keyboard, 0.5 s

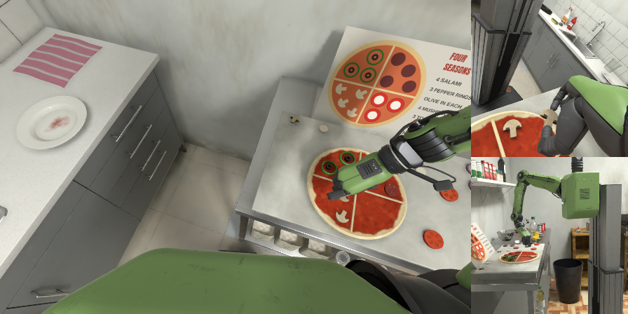R 275 566 190, 0 100 -1, -97 0 -26, 18, tips 17 23 107, 17 68 108, 7 45 64, -10 42 58. Camera 1613, 0 88 47, 100 0 0

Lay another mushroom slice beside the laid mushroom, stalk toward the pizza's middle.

> d62 s44 e11 x15
